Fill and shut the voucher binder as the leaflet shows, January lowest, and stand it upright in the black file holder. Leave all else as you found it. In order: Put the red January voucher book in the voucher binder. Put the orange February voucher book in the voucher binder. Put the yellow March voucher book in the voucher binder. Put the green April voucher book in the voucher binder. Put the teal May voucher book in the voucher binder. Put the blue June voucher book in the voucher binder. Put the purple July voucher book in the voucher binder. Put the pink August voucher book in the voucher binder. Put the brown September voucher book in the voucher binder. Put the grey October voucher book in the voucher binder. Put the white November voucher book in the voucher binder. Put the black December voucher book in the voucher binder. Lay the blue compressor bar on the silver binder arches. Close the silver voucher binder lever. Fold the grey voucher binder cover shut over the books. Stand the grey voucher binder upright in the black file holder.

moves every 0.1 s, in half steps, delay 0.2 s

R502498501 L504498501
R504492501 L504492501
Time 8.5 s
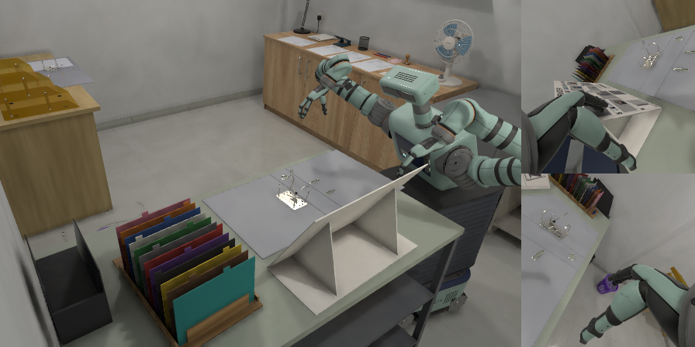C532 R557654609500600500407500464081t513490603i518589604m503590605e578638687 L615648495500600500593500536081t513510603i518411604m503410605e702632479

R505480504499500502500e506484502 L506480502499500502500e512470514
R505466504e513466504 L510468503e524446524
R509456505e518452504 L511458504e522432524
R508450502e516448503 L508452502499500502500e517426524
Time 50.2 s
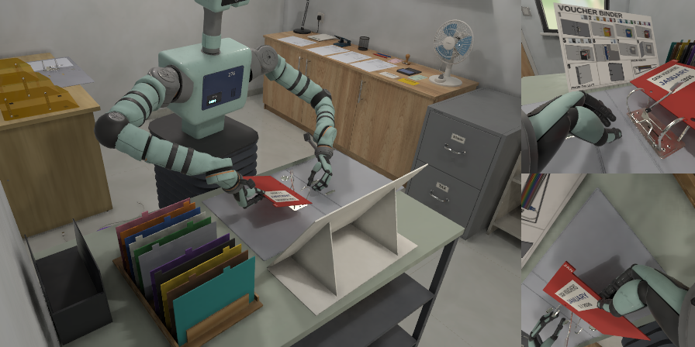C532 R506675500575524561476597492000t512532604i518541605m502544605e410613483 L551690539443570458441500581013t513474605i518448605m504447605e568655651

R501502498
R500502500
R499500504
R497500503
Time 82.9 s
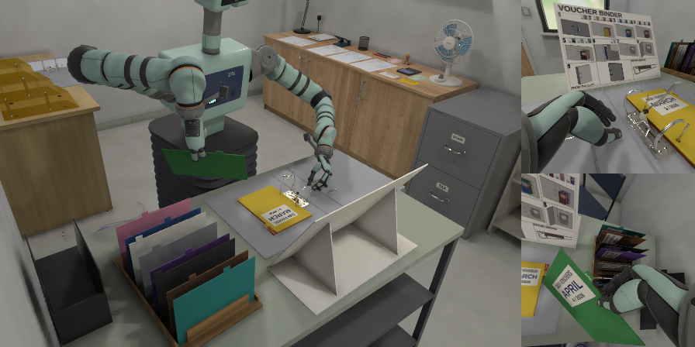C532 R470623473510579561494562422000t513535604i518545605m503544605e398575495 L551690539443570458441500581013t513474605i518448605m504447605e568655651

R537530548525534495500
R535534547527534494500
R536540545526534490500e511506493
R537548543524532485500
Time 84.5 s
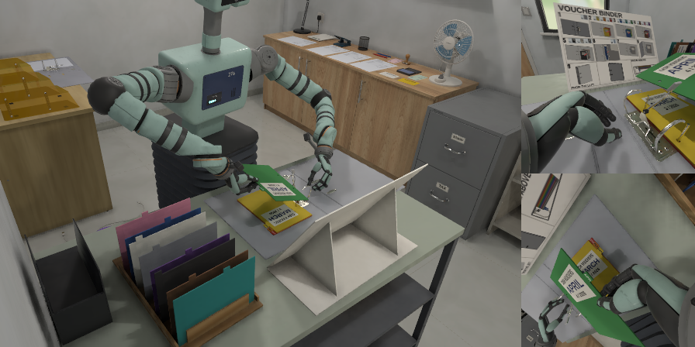C532 R501666505578521559483598488000t513535604i518545605m503544605e409592485 L551690540443570458441500581013t513474605i518448605m504447605e568655651

hold
hold
hold
R504514508502502494500
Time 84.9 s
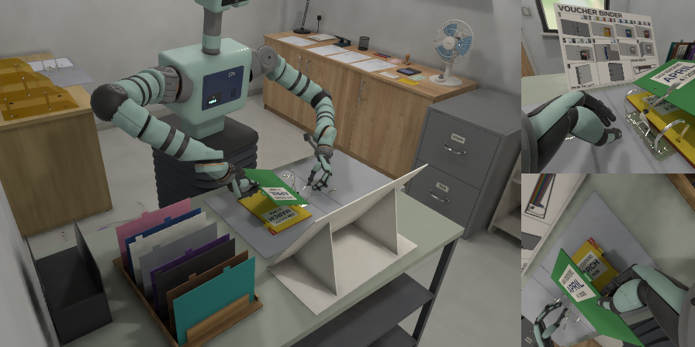C532 R502669505578521559484598488000t513535604i518545605m503544605e410595484 L551690540443570458441500581013t513474605i518448605m504447605e568655651

R508528513503506490500
R505524510502504492500
R500514506
R499506502
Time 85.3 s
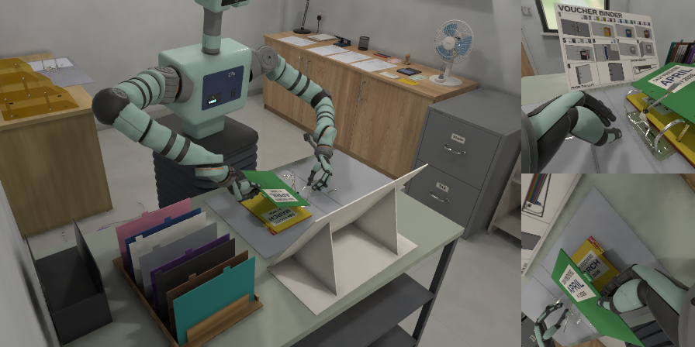C532 R503673506580517557487599489000t513535604i518545605m503544605e411598483 L551690540443570458441500581013t513474605i518448605m504447605e568655651

R501502498
R499504502
R498506506
R499504502
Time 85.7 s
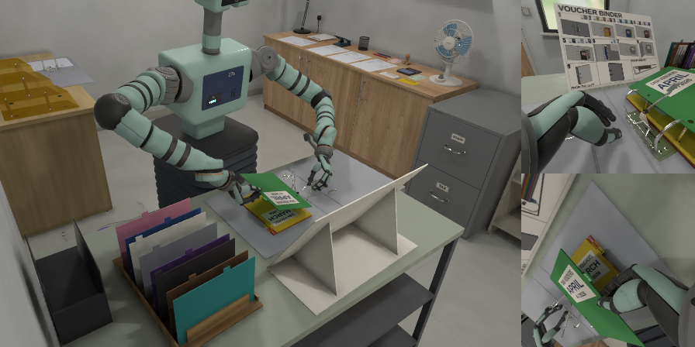C532 R504675506580516557488599490000t513535604i518545605m503544605e412601483 L551690540443570458441500581013t513474605i518448605m504447605e568655651

R501502498
R499502502
R496504505
R497508503499500502500
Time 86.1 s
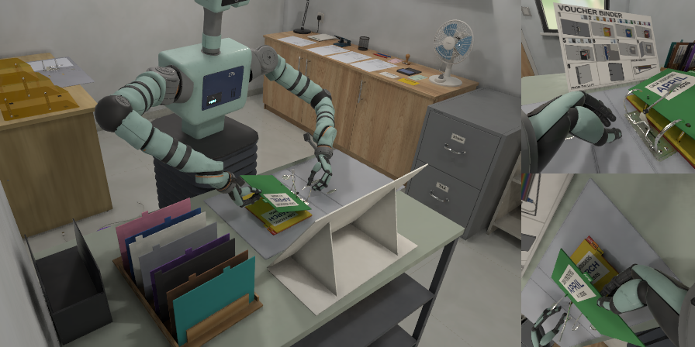C532 R504677506581516557488599490000t513535604i518545605m503544605e412602483 L551690540443570458441500581013t513474605i518448605m504447605e568655651

R499514502497500503500
R501518503496500505500
R503516503496500505500i499488495m501495498
R503508505
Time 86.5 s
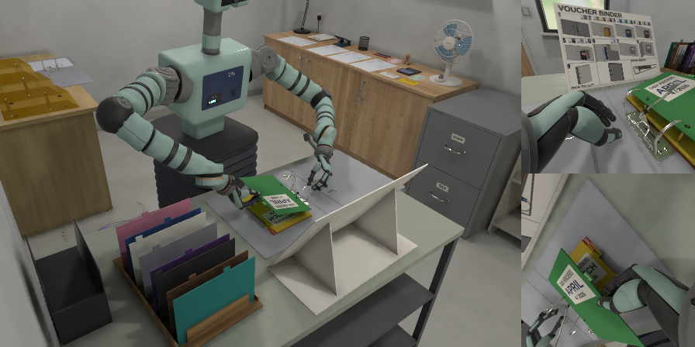C532 R503680506580517557487598489000t513535604i518545605m503544604e413603482 L551690539443570458441500581013t513474605i518448605m504447605e568655651

hold
hold
hold
R497504501491500514500t500513495i499491496m500495498
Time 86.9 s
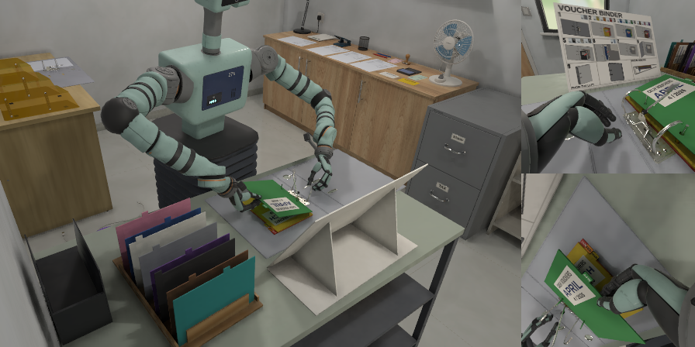C532 R504683507580520557485598487000t513535604i518545605m504544605e416603482 L551690540443570458441500581013t513474605i518448605m504447605e568655651

R496512501481498527500t500505499i500497499m500498500
R498514499475496534500t500499500i500501500m500501500
R500514500474490536500t500499500i500502500e606436523
R501512496475480532500t500498499i500502500m500502499
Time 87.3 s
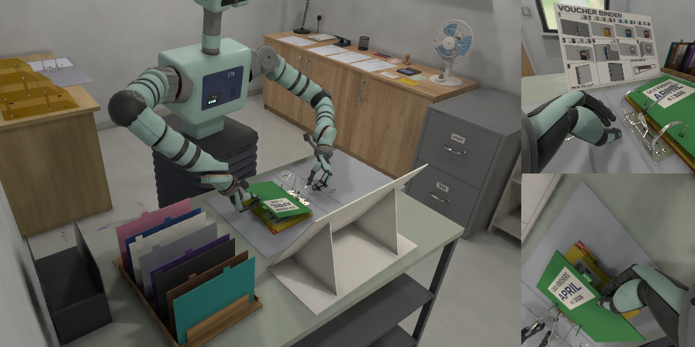C532 R503685507577531556475595481000t513534605i518545605m504545606e424596483 L551690539443570458441500581013t513474605i518448605m504447605e568655651

R499510496479472525500i500502500m500502500
R490506493489474515500t500494500i500506500m500506500e511510497
R481498486496478505500t500494500e470526488
R480484477495478503500e461516485
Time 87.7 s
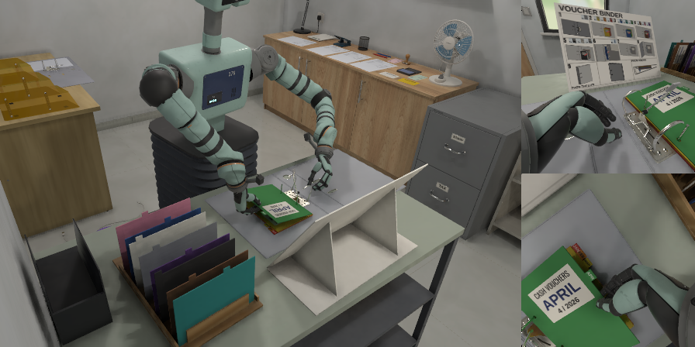C532 R503689506557558558459581458003t513532604i518548605m504548605e440587486 L551690540442570458441500581013t513474605i518448605m504447605e568655651

R483470474491476503500e468504494
R492450472483472507500m499501500e482482503
R499434470477470512500e493470508
R502426467475468513500e497470510
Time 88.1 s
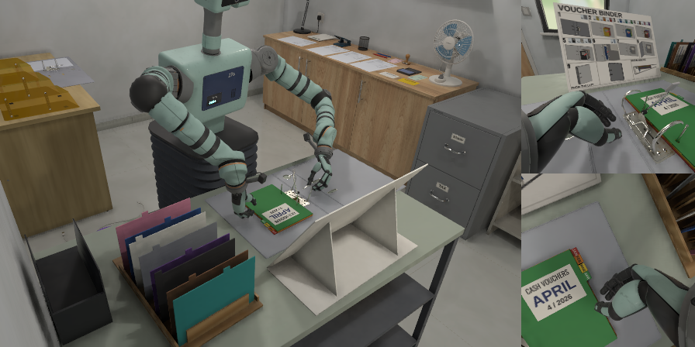C532 R499685500544564564465577447013t513526604i518553605m504552606e433587485 L551690539443570458441500581013t513474605i518448605m504447605e568655651

R501426463475468513500
R500428454475468511500
R495430444476468509500
R491436430477470505500
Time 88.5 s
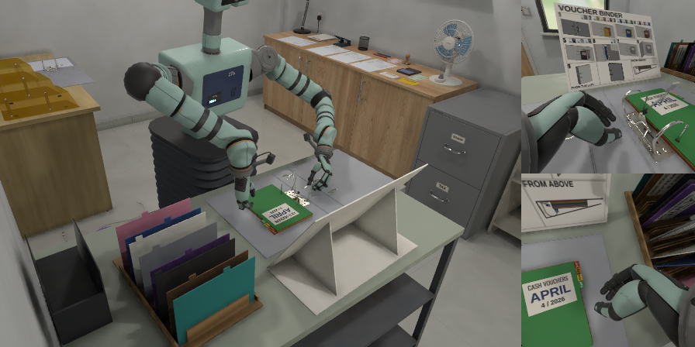C532 R498672493525577559473564428014t513526604i518553605m503553606e432581487 L551690540442570458441500581013t513474605i518448605m504447605e568655651

R488442419478472503500
R483448415479474502500
R484452413480474502500
R484452413480476502500
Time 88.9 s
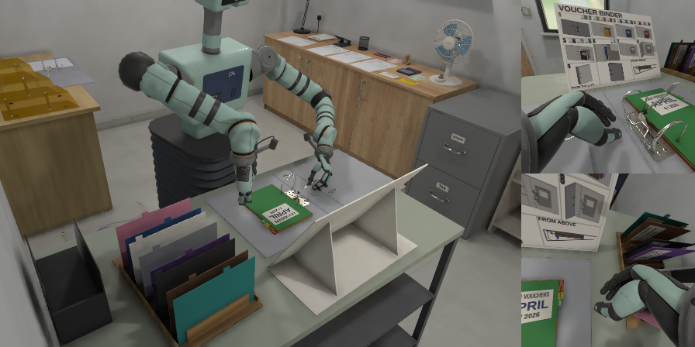C532 R496658477508587549489549414014t513526604i518553605m503553606e428576489 L551690540443570458441500581013t513474605i518448605m504447605e568654651

R482452412481476500500
R482458412480474498500
R480466410480472498500
R479478407480470498500
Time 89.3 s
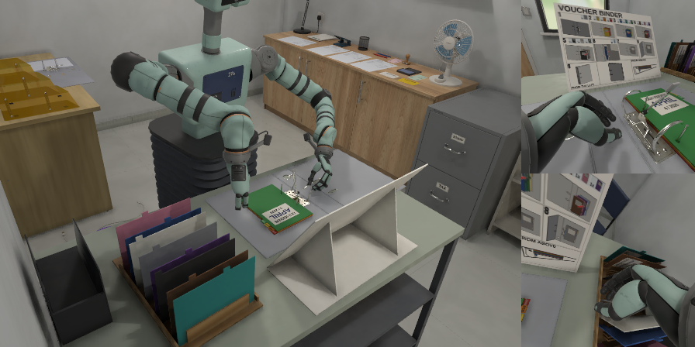C532 R493648457499593537506537407014t513526604i518553605m503553606e424577488 L551690540443570458441500581013t513474605i518448605m504447605e568654651

R478490405479468493500e495526490
R476502404480466491500e497530489
R476508404480466491500
R478510405480464490500
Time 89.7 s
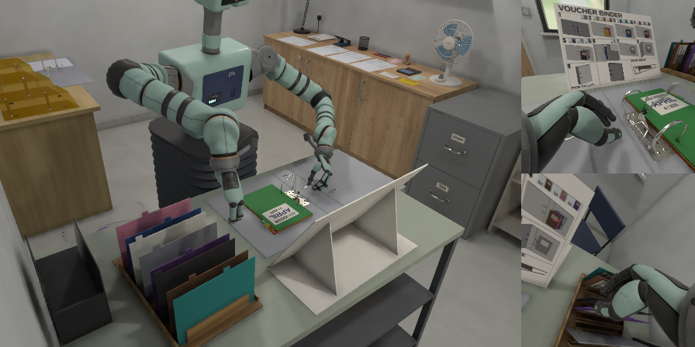C532 R488644432495598520532521408014t513526604i518553605m503553606e421583486 L551690540443570458441500581013t513474605i518448605m504447605e568655651

R477512407480464490500
R480522418482470492500
R485534436483478493500
R490540465489488494500
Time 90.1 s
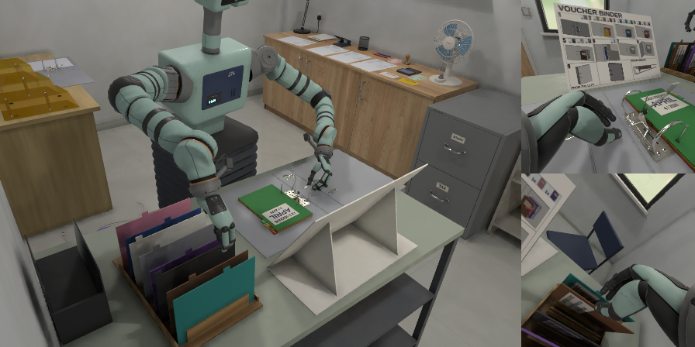C532 R483646413497600508554508416014t513526604i518553605m503553606e423591483 L551690540443570458441500581013t513474605i518448605m504447605e568655651

R497540491
R499524502
R500506506
R501498504
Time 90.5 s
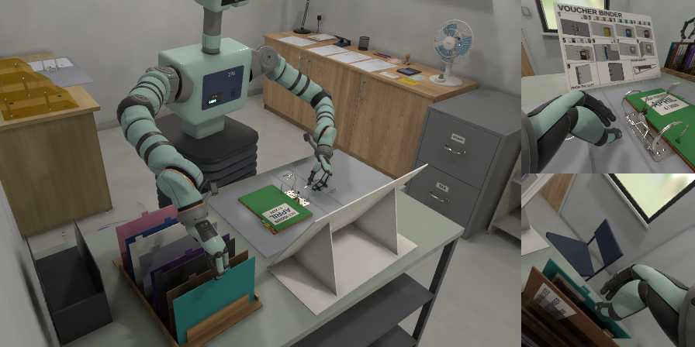C532 R481655403500600500563501422014t513526604i518553605m503553606e426601482 L551690539443570458441500581013t513474605i518448605m504447605e568655651

hold
hold
hold
hold
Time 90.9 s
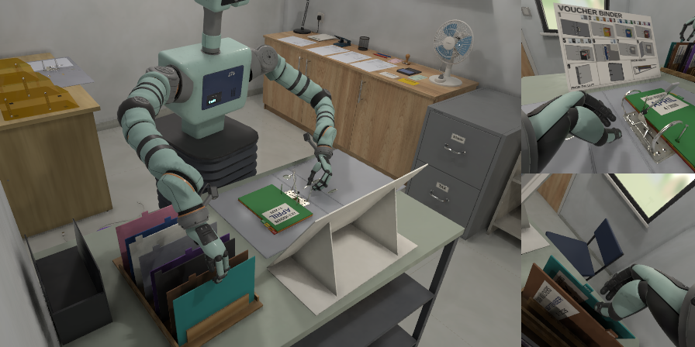C532 R481656403500600500563500422014t513526604i518553605m503553606e426602482 L551690539443570458441500581013t513474605i518448605m504447605e568654651

R500496506
hold
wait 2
R498508506500498500500t500504500i499495500m500494500
R500518506
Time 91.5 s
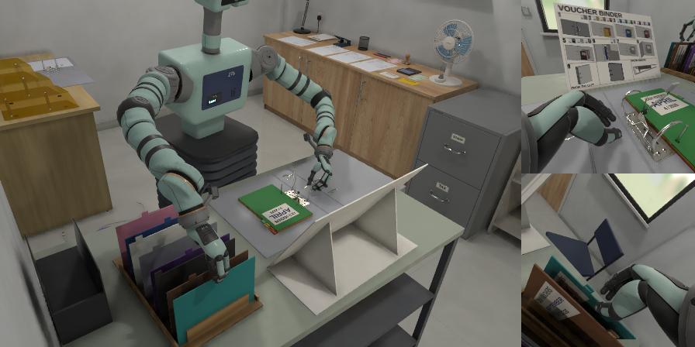C532 R481656403500600500563500422014t513526604i518553605m503553606e426602482 L551690539443570458441500581013t513474605i518448605m504447605e568654651

R501516504i500495500m500494500
R501510504t499504500i500495500m500494499
Ri500495500m500494499
Rt500504500i500494500
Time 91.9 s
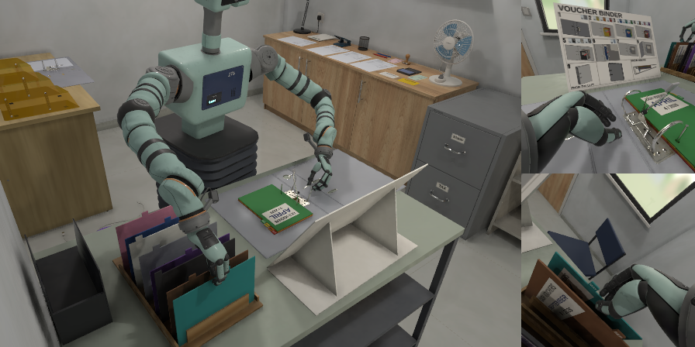C532 R481660403500600500563500423005t513530604i518548605m503547606e426604482 L551690539443570458441500581013t513474605i518448605m504447605e568655651

R499496504t501500500i500497500m501500500
Rt501507498i500496498m501498499
Rt501514494i499492495m501496497
R499494504t502519492i499490495m500494497
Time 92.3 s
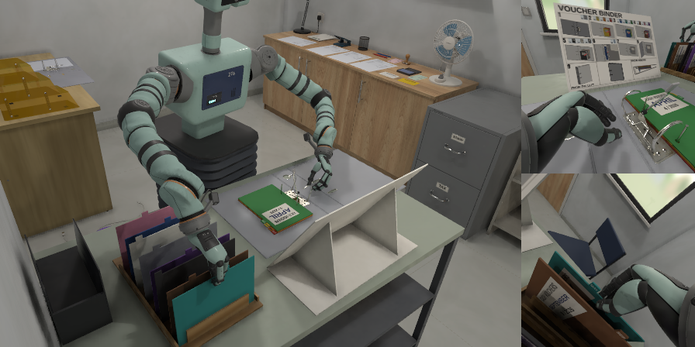C532 R481660404500600500564500423000t513531605i518544606m503544606e426604481 L551690539443570458441500581013t513474605i518448605m504447605e568654651

R499472504i499490494
R499444504t502518493i499489495m500493497
R498418506t502517493e505462506
R498400508498500499500
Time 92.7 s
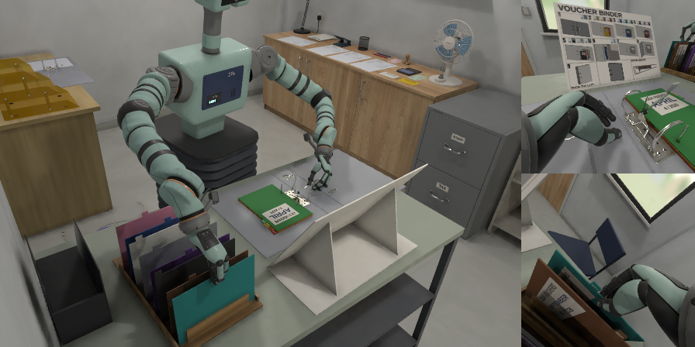C532 R481659403500600500564500423000t513533604i518543605m503543605e426603482 L551690539443570458441500581013t513474605i518448605m504447605e568655651

R497392510497500497500
R494394511495500496500
R493394510495500496500
R491396514495500496500
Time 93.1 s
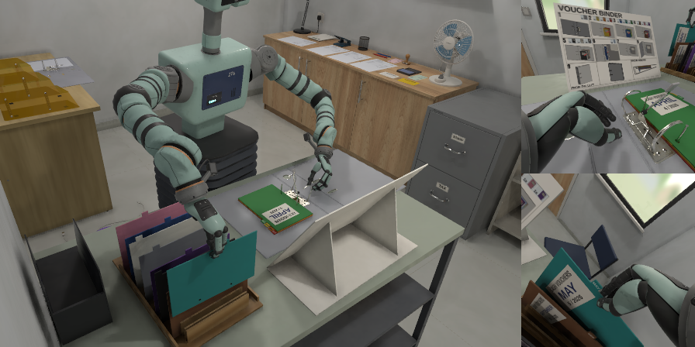C532 R481639404501600499563498423000t513533604i518543605m503543605e424594483 L551690540443570458441500581013t513474605i518448605m504447605e568654651

R490402526497504497500
R485414541503508499500e476456517
R477450566510514503500e456458520
R472486588517520507500
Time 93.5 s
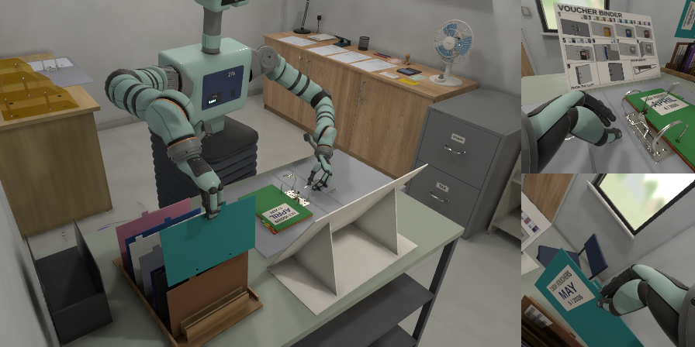C532 R479614408504600495562494422000t513533604i518543605m503543605e417582487 L551690539442570458441500581013t513474605i518448605m504447605e568655651

R469502597520524510500
R468508599522524511500
R469508597522524509500
R469508597524524510500
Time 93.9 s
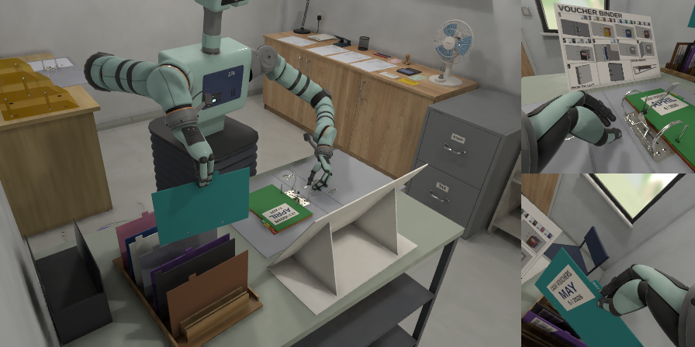C532 R474611424499600504551504414000t513533604i518543605m503543605e406577491 L551690540443570458441500581013t513474605i518448605m504447605e568654651

R470510600524524512500
R473510596524524512500
R485514587527528509500
R500520578530532503500
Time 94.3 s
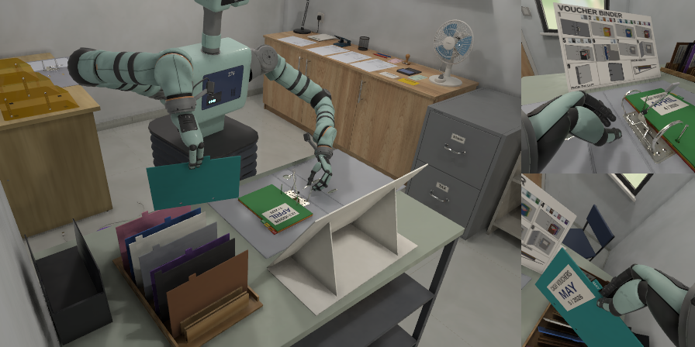C532 R467613446495598520533520408000t513533604i518543605m503543605e396577495 L551690539442570458441500581013t513474605i518448605m504447605e568654651

R518524562531532501500
R528526551530532499500e529484495
R532528546530532497500
R532526546528532496500
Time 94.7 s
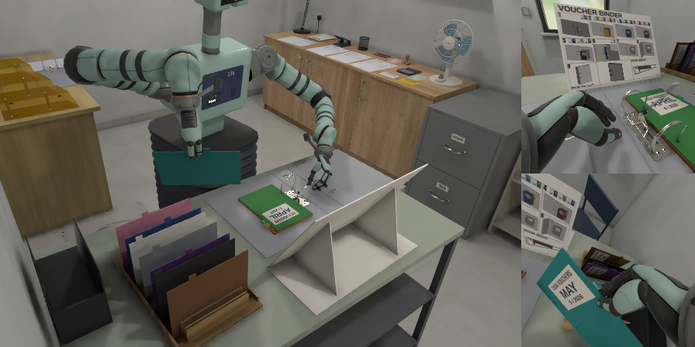C532 R466618463499592540511540409000t513533604i518543605m503543605e395576496 L551690540443570458441500581013t513474605i518448605m504447605e568654651

R531526548528532496500
R529526547528532496500
R530528545527532496500
R530528545527532494500
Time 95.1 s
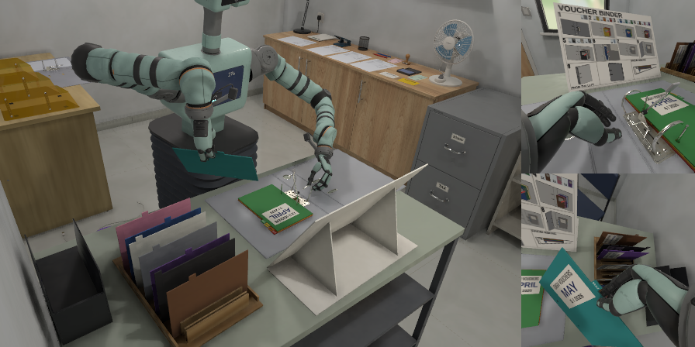C532 R474624474513581557490559419000t513533604i518543605m503542605e400574495 L551690539443570458441500581013t513474605i518448605m504447605e568655651

R530530545527530494500t500517493
R530536543528530492500
R530542543528530486500
R530548543524530483500
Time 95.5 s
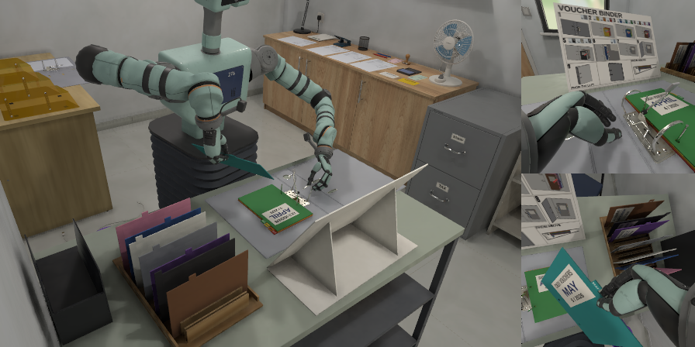C532 R483632485533565568474576440000t513533604i518543605m503542605e403575493 L551690540443570458441500581013t513474605i518448605m504447605e568655651

R529552541523530480500
R529554541524528478500
R529556541524528478500
R530556539522530478500e510524488
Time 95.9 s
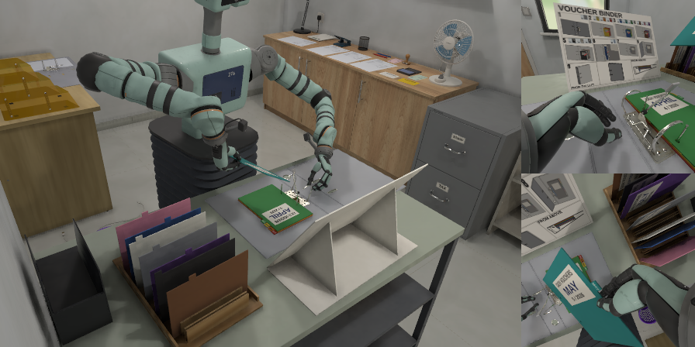C532 R491643494556546569473589463000t513533604i518543605m503542605e402581490 L551690540443570458441500581013t513474605i518448605m504447605e568655651

R530558539519526481500e513528485
R526560536516522484500e519544481
R521558526512514489500e521538481
R515554518506506494500
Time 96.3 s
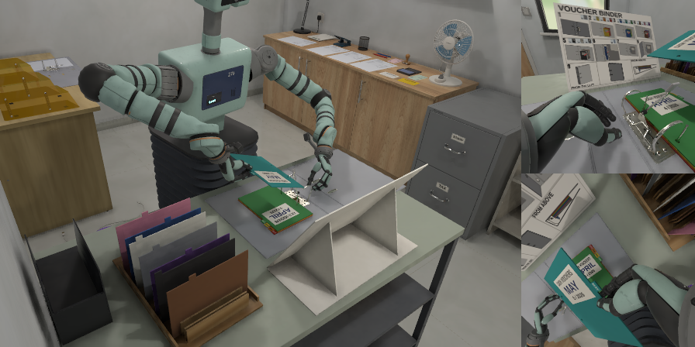C532 R497654502573528563479596481000t513533604i518543605m503542605e404585488 L551690540443570458441500581013t513474605i518448605m504447605e568655651

R511546512
R508536509498502499500
R505520506
hold
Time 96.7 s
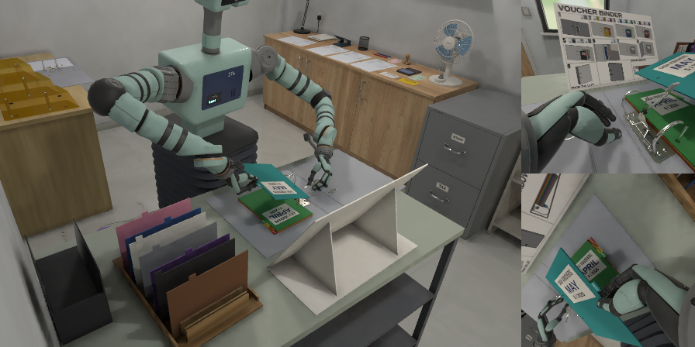C532 R502668506578521559483598488000t513533604i518543605m503542605e411593484 L551690539443570458441500581013t513474605i518448605m504447605e568655651

hold
hold
R499498502
hold
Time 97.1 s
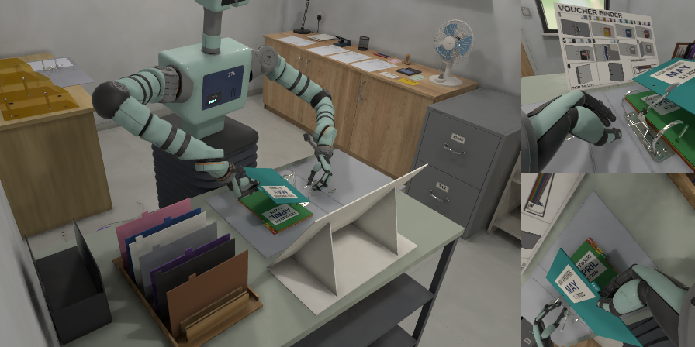C532 R502669506578521559483598488000t513533604i518543605m503542605e411594484 L551690540443570458441500581013t513474605i518448605m504447605e568655651

hold
hold
hold
hold
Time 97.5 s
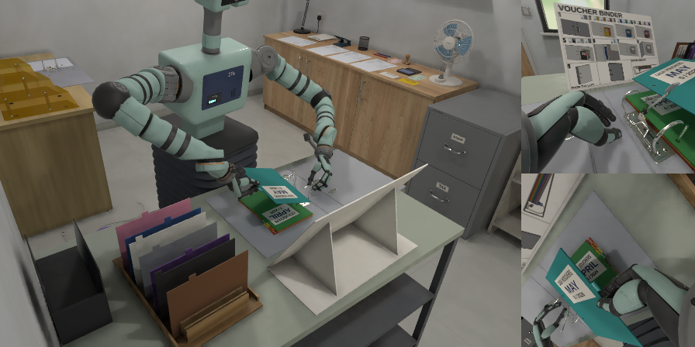C532 R502670506578521559483598487000t513533604i518543605m503542605e412594484 L551690540443570458441500581013t513474605i518448605m504447605e568655651

R497498501
hold
R497496501
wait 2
R509512505501498496500
